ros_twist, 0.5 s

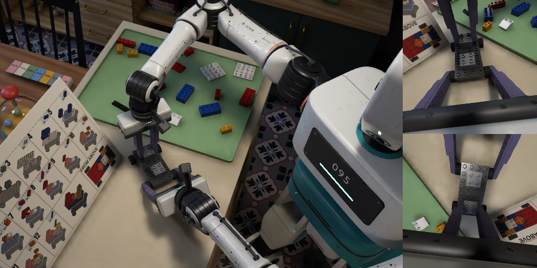R 371 -417 59, 0 0 -100, 100 -2 0, 31. L 373 -331 20, 0 -77 -64, -100 1 0, 89. Base. Camera 658 230 1110, -34 -48 -81, -85 52 5

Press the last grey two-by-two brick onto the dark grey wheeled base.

right_twist: {linear: {x: -0.004, y: 0.001, z: -0.016}, angular: {x: 0.00, y: 0.00, z: 0.00}}
right_gripper: {position: 0.021}
left_twist: {linear: {x: 0.000, y: 0.000, z: 0.000}, angular: {x: 0.00, y: 0.00, z: 0.00}}
left_gripper: {position: 0.080}
cmd_vel: {linear: {x: 0.000, y: 0.000}, angular: {z: 0.000}}
